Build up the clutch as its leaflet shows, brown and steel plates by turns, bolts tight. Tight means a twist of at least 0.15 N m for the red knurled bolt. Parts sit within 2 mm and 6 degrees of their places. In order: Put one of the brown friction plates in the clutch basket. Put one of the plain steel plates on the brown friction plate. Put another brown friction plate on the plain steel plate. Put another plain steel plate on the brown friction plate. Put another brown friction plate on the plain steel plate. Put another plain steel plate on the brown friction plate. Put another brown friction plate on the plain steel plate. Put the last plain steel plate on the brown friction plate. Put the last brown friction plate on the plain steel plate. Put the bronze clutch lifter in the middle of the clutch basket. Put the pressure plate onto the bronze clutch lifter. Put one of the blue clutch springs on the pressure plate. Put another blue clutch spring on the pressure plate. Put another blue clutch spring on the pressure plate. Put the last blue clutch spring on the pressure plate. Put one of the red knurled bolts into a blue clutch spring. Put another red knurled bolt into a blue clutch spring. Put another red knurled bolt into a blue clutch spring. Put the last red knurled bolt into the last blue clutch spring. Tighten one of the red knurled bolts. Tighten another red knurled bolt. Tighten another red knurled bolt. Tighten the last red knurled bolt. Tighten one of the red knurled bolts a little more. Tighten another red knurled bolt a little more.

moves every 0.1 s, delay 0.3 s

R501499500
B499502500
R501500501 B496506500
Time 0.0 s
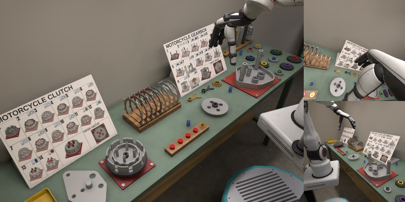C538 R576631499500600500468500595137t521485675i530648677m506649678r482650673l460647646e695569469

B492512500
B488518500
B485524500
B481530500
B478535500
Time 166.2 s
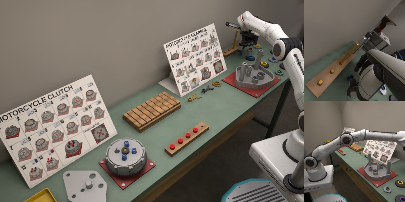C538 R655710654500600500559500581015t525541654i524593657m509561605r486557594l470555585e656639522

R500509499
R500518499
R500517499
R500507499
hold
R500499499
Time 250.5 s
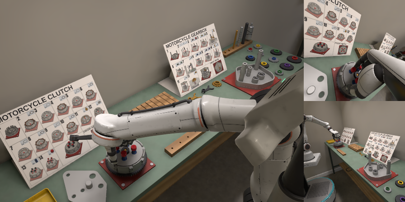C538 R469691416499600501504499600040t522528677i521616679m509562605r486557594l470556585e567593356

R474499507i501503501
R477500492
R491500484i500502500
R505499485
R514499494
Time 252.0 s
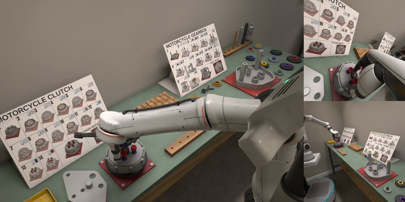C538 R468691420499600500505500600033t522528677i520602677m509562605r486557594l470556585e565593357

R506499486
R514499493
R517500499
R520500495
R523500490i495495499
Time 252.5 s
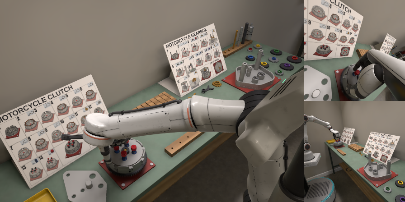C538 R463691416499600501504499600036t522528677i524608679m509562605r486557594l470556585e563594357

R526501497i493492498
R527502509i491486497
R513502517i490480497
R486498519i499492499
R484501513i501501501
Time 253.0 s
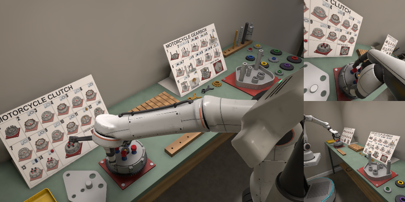C538 R469691416499600501501499600040t522528677i524617679m509562605r486557594l470556585e569592355

Ri501503501
Ri501503501
hold
R501497500
R501488500500498500500
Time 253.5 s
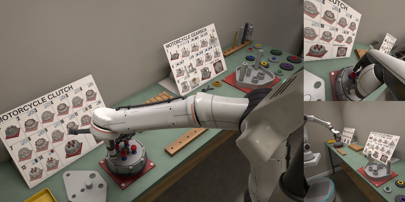C538 R467691422500600500505500600034t522528677i521603678m509562605r486557594l470556585e564594358

R501479501500496500500
R503482502500491500500
R505491503500485500500
R506497504500482501500
R506499505500481501500
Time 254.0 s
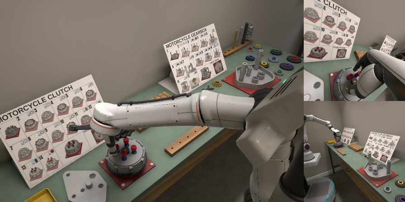C538 R467685423500600501498499600034t522528677i522605678m509562605r486557594l470556585e567593357

R506500504500481500500
R507500503500481501500
R507499504500481501500
R506499504500482501500
R506499504500482501500
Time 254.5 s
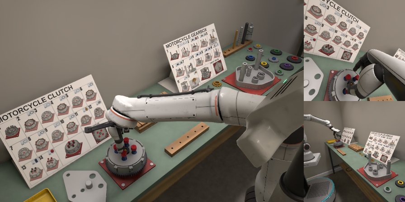C538 R469685424500600500467500594034t522528677i522605678m509562605r486557594l470556585e575591355

R507500504500481501500
R507500504499482501500
R507499504499482501500
R507499504500482501500
R507500505500482500500
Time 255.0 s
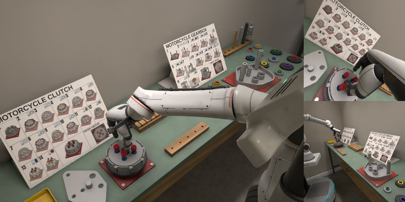C538 R472685426500600500433500574034t522528677i522605678m509562605r486557594l470556585e583591352

R506500505500481500500
R506500505499481501500
R506499505499482501500
R506499505499482501500
R506499504499481501500
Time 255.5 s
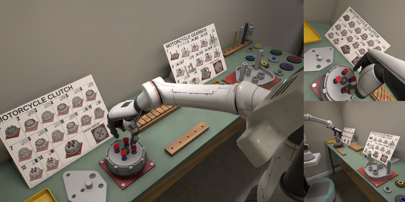C538 R475685429500600500411500546034t522528677i522605678m509562605r486557594l470556585e582591353

R506500505499481500500
R505504505499483500500
R504508504499486500500
R503512502499492500500
R502514501499497500500
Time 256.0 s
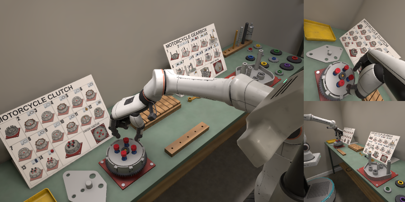C538 R478685431500600500401500513034t522528677i522605678m509562605r486557594l470556585e578591358

R501510500
R501504499
R505500489
R510498481
R514498489
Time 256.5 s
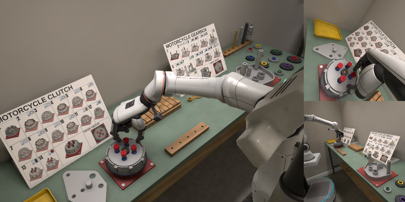C538 R478691432500600499400500505034t522528677i522605678m509562605r486557594l470556585e575592362

R514499503
R507500511
R502500515
R507500517i498497499
R514501517i498494499
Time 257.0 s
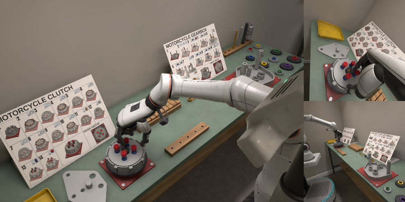C538 R483691428499600499400499505035t522528677i522607679m509562605r486557594l470556585e579591357

R507501517i499488498
R494500513i500483498
R484499497i501487499
R482498480i500498500
R493498473i501503501
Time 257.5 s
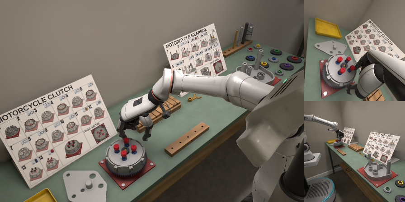C538 R483691437499600499400499505034t522528677i521603677m509562605r486557594l470556585e576592363

R506499475
R514499489
R514499503
R507500512
R501501516i499500500
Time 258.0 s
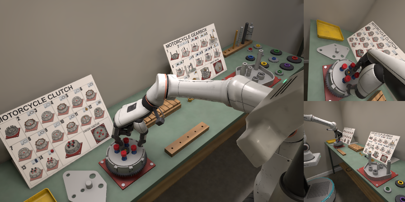C538 R482691427500600500400500506034t522528677i522604678m509562605r486557594l470556585e579591357

R506501518
R514501518
R508500517i498490499
R495500514i500483499
R485499498i501486499
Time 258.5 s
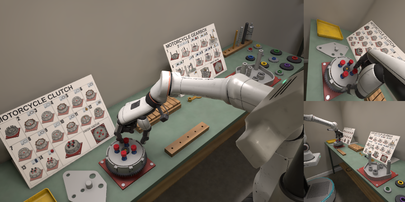C538 R484691433499600499400499505041t522528677i521618679m509562605r486557594l470556585e578592360

R481498483i501497500
R488498483i501502500
R497499493501500500500i500503500
hold
Ri500501500
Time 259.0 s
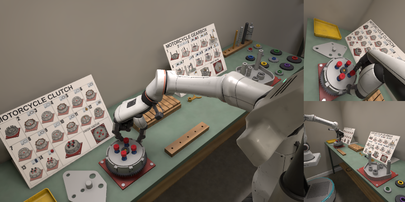C538 R478691432500600499400500505033t522528677i521601678m509562605r486557594l470556585e575592362

R502500498i500501500
R506500489
R511500483
R515499490
R514498504
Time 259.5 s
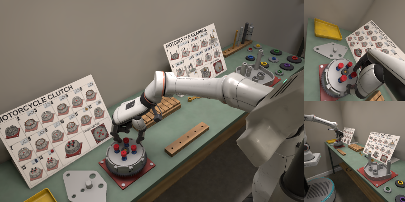C538 R479691431500600499400500505034t522528677i522604678m509562605r486557594l470556585e576592361

R507499512
R502499515
R506499518i498495500
R512500518i498492499
R506500517i498485499
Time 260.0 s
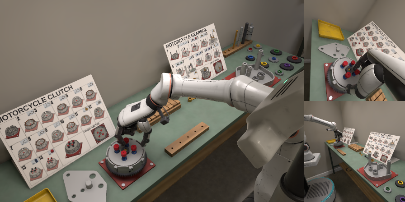C538 R483691429499600499400500504037t522528677i523611679m509562605r486557594l470556585e578591359

R495500513i500481499
R485500497i501486499
R482499482i501499500
R493499474i501504500
R507500475i501504500
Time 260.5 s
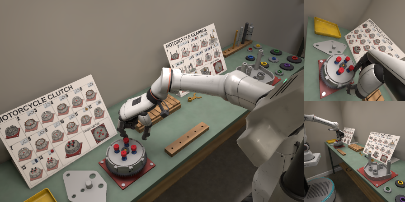C538 R483691437500600499400500505033t522528677i521601678m509562605r486557594l470556585e576592362

R515499489
R515499503
R507500512
R501500515i499498500
R506500518i498497500
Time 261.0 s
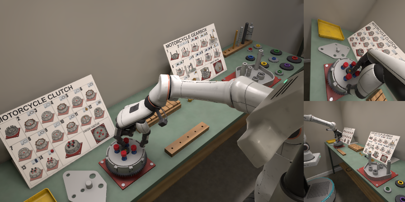C538 R483691427500600500400500505034t522528677i522605678m509562605r486557594l470556585e579591357

R513500519i498494500
R506500519i498487499
R493501514i499480498
R483500497i500485498
R480498481i500499500
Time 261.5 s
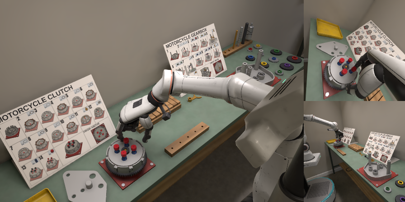C538 R485691435499600499400499505038t522528677i520612679m509562605r486557594l470556585e577592361

R493499474i501503501
R507500475i501504501
R515499489i500502500
R515498504
R507499513
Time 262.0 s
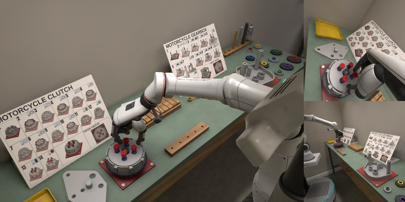C538 R480691428500600500400500506033t522528677i522603678m509562605r486557594l470556585e578591358

R500499516
R505499518
R513498517i498494499
R507499517i499489499
R494501513i500484499
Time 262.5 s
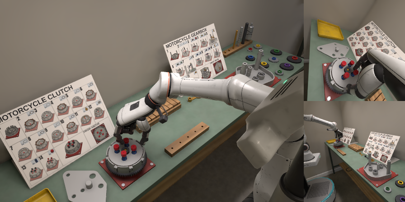C538 R482691431500600499400500504037t522528677i522611679m509562605r486557594l470556585e578591359

R485501497i501488499
R484499481i501498500
R495498473i501502500
R507498475i500503501
R515498488
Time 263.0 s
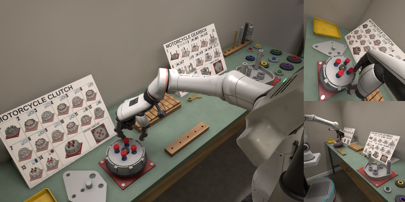C538 R480691434500600499400500505032t522528677i521601677m509562605r486557594l470556585e575592363

R516498503
R508499513
R500500516
R505500519i498497499
R513501520
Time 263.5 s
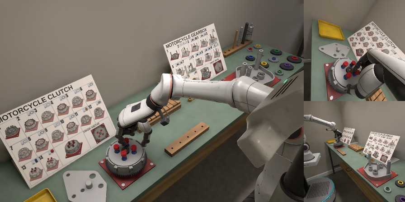C538 R484690428499600499400499505035t522528677i523607679m509562605r486557594l470556585e579591357

R506501520i498488498
R494501516i499480498
R484501498i501484498
R482500481i501498500
R494500474i501503501
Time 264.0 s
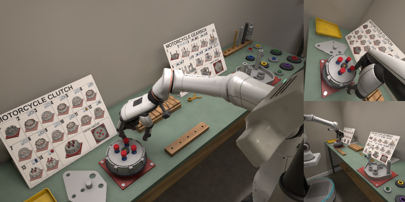C538 R484691437500600499400500505034t522528677i521604677m509562605r486557594l470556585e576592362

R508500476i500504501
R515498489
R515498503
R507499512
R500499516
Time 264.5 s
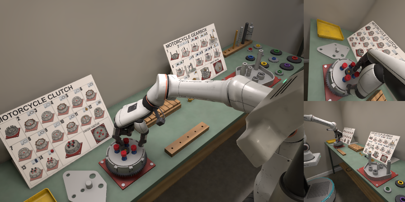C538 R482691427500600500400500506034t522528677i521604678m509562605r486557594l470556585e579591357

R505499519i498496500
R513500519i498493499
R507500518i499487499
R494501513i501481498
R484500496i501486498
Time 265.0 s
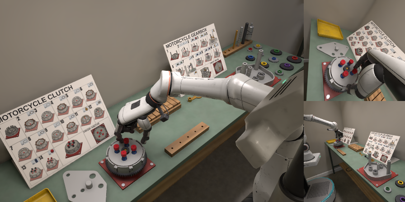C538 R485691433499600499400499505041t522528677i520618679m509562605r486557594l470556585e578592360

R481499482i500499500
R488499483i500504501
hold
R501499499i500502500
Ri500501500
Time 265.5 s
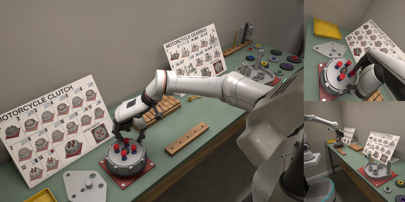C538 R479691432500600499400500505033t522528677i521601677m509562605r486557594l470556585e575592362

hold
hold
R507500490
R512500482
R516499490
R515498504
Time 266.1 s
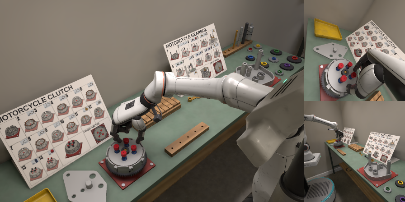C538 R478691431500600499400500505034t522528677i521604678m509562605r486557594l470556585e576592361

R507499513
R500499516
R504499519
R512499520i498494499
R507499518i498487499
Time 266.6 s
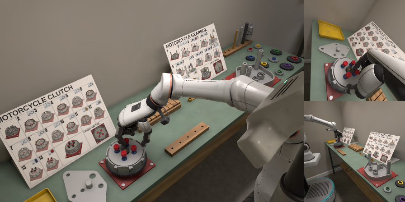C538 R483691428499600499400499505036t522528677i524608679m509562605r486557594l470556585e579591357

R496500513i500482499
R486500497i501487499
R483498481i500499500
R494498474i500504500
R506499474
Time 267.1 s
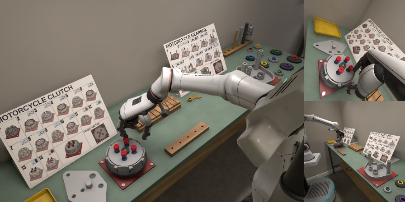C538 R483691437500600499400500505033t522528677i521602678m509562605r486557594l470556585e576592362

R514499489i501502500
R514499504i500501500
R506500513
R500501517i499497500
R505501519i498495500
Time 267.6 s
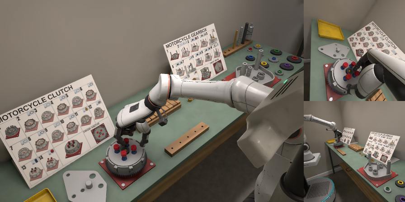C538 R483690428500600500400500505036t522528677i523607678m509562605r486557594l470556585e580591357

R513500518i498492499
R507500515i499487499
R494501511i501483499
R483501495i501489499
R482499480i501500500
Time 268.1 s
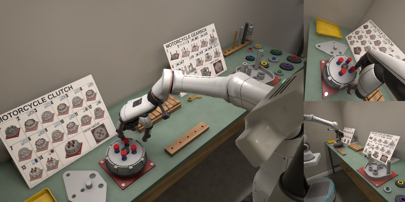C538 R485690435499600500400499505038t522528677i520613678m509562605r486557594l470556585e577592360

R493499472i500504500
R506499475i500504500
R514499490
R514500505
R507500513
